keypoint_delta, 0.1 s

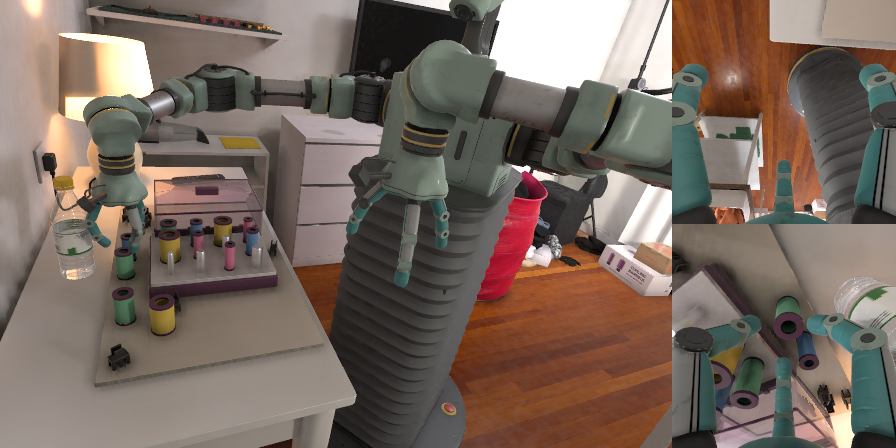R -369 453 717, 0 100 -1, -77 0 63, 51, tips 0 -33 147, 29 17 147, -30 17 147. L 135 285 523, 0 100 0, -82 0 57, 142, tips 0 82 147, 71 -41 147, -71 -41 147. Base. Camera 553, 6 45 89, 99 -14 0

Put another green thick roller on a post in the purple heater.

R496504498497501506501500496i500500500m500500500 L500500500500500500500500500
